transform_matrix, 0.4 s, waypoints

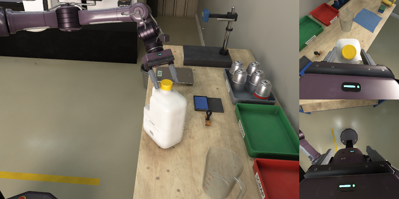R 308 -25 661, 0 0 -100, 0 -100 0, 110. L 740 197 270, 38 -60 -70, -84 -54 0, 74. Camera 714 -591 795, -4 79 -61, 100 7 3
right matrix: 1.000 0.000 -0.002 0.308 0.000 -1.000 -0.001 -0.025 -0.002 0.001 -1.000 0.661; gripper: 0.110
left matrix: 0.376 -0.844 0.382 0.740 -0.595 -0.536 -0.599 0.197 0.710 -0.002 -0.704 0.270; gripper: 0.074

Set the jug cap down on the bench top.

right matrix: 1.000 0.000 -0.001 0.307 0.000 -1.000 0.000 -0.025 -0.001 0.000 -1.000 0.661
left matrix: 0.270 -0.922 0.278 0.742 -0.652 -0.388 -0.652 0.198 0.709 -0.005 -0.705 0.270
